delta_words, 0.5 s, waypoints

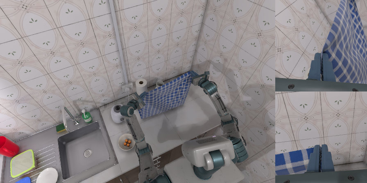R 348 880 874, -34 16 93, 94 0 34, 2. L -20 898 706, 54 22 81, 56 63 -54, 2. Camera 2236, -6 77 63, 100 8 0

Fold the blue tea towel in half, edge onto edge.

R right 33 down 111 near 86 tipaway 4 cw 11 tipleft 1 close 1 L right 38 down 114 near 86 tipnear 7 cw 12 tipright 11 close 2
